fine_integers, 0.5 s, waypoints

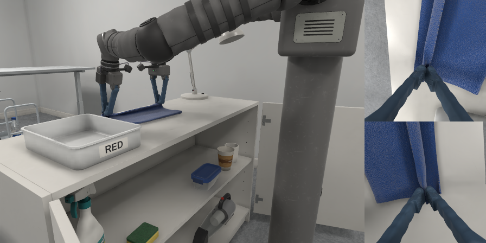R 598 -138 826, -1 0 -100, 94 -34 -1, 3. L 690 123 826, 22 -9 -97, -91 33 -24, 0. Camera 84 878 1035, 36 -90 -26, -93 -37 0
59762,-13769,82628,-25654,-18005,126,258,68963,12304,82629,-17149,24510,-3025,0

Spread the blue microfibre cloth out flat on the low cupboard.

60881,-14131,80502,-25695,-18031,31,0,69909,12015,80529,-17117,24480,-3058,15
